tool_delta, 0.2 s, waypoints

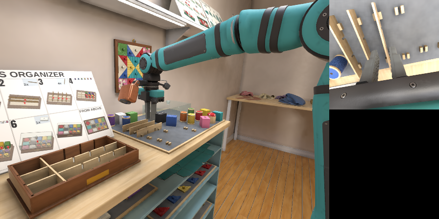R -54 204 731, 0 100 0, 78 0 -63, 20. Camera 1136, 1 22 97, 100 -4 0

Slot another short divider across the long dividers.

R505500529500501498500
